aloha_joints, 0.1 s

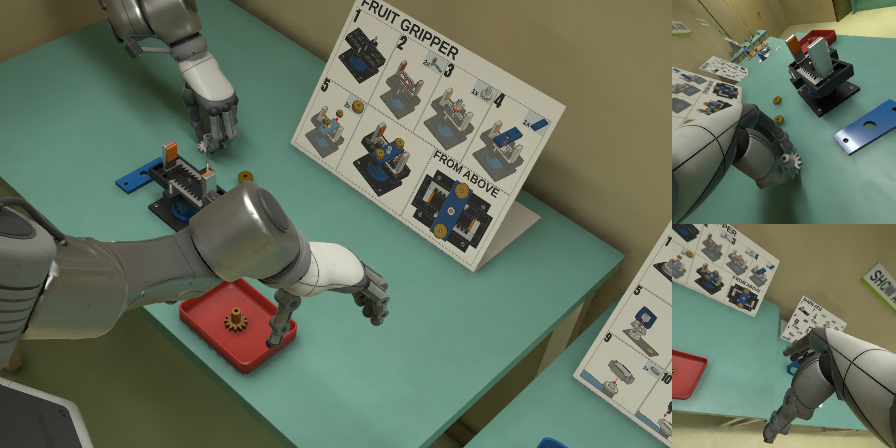R joints -6 112 -29 134 32 -30 80, 471 -457 256, 0 0 -100, 100 0 0, 104, tips 9 -10 133, 25 112 135, 7 113 135, -11 113 131. L joints 72 51 -119 99 29 -2 43, 569 143 30, 0 0 -100, -33 95 0, 21, tips 16 -32 134, 26 -69 135, 6 -70 135, -11 -43 71. Torso joints 824. Base. Camera 93 -1075 1132, 38 60 -70, 89 -45 9
[1.260, 0.894, -2.084, 1.733, 0.513, -0.035, 0.751, 0.20, 0.016, -0.032, 0.134, 0.026, -0.069, 0.135, 0.006, -0.070, 0.135, -0.011, -0.043, 0.071, -0.101, 1.951, -0.502, 2.342, 0.560, -0.532, 1.404, 1.00, 0.009, -0.010, 0.133, 0.025, 0.112, 0.135, 0.007, 0.113, 0.135, -0.011, 0.113, 0.131, 0.824, 0.000, 0.000, 0.000]

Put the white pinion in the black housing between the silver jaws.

[1.260, 0.894, -2.084, 1.732, 0.514, -0.034, 0.750, 0.13, 0.017, -0.036, 0.134, 0.026, -0.064, 0.135, 0.006, -0.066, 0.135, -0.011, -0.043, 0.070, -0.100, 1.951, -0.501, 2.342, 0.560, -0.532, 1.404, 1.00, 0.009, -0.010, 0.133, 0.025, 0.112, 0.135, 0.007, 0.113, 0.135, -0.011, 0.113, 0.131, 0.824, 0.000, 0.000, 0.000]
